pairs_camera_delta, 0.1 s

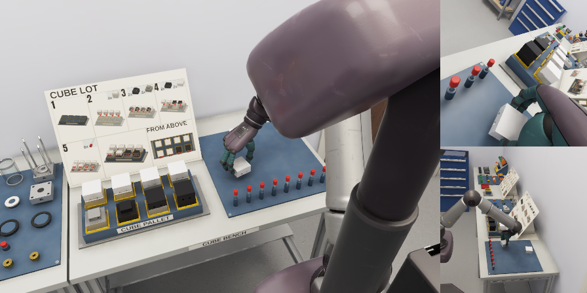R 59 57 1082, 2 76 65, -85 36 -39, 44, tips 15 17 124, 24 76 125, 6 76 125, -10 42 57, -22 41 51. Base. Camera 1602, -2 -76 -65

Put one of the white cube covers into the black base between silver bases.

position x=-18 y=-28 z=-37 rotation rx=+0.0 ry=+0.4 rz=+0.3 grip=-15 thumb thumb_x=+3 thumb_y=+32 thumb_z=-9 index index_x=-1 index_y=-16 index_z=-3 middle middle_x=+0 middle_y=-15 middle_z=-4 ring ring_x=+0 ring_y=+0 ring_z=+0 little little_x=+1 little_y=-1 little_z=+0 | base forward=+0 left=+0 turn_left=+0.0
